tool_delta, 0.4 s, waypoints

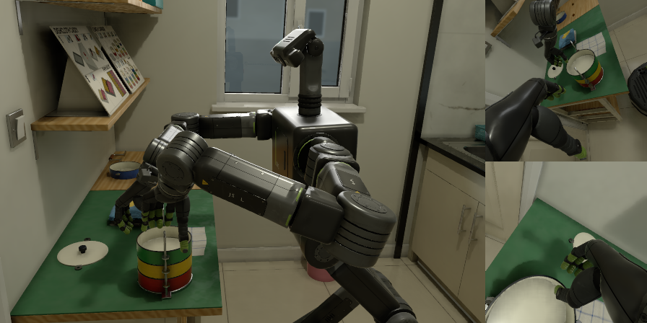R -283 543 1042, 17 98 -7, -98 18 3, 31, tips 16 24 124, 21 69 125, 5 69 125, -13 69 122, -27 72 109. L -128 406 759, 0 100 0, 47 0 -88, 96, tips 15 12 123, 21 -106 124, 4 -106 125, -13 -107 122, -28 -104 102. Base. Camera 700, 1 31 95, 100 -3 0

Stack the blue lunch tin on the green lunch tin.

R505509469500500500501t500500500i501500500m500500500r500500500l500499500 L500500500 B500500500
